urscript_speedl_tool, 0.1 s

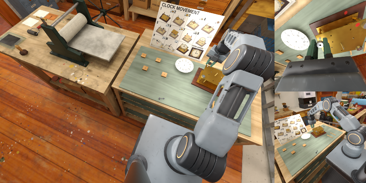R 469 602 498, 0 100 0, 75 -1 -66, 19. Base. Camera 729, 0 90 44, 100 0 0

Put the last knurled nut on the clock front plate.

speedl(in_tool([-0.007, -0.008, 0.069, 0.00, 0.00, 0.00]), a=5)
rq_move(254)
set_base([0.000, 0.000, 0.00])
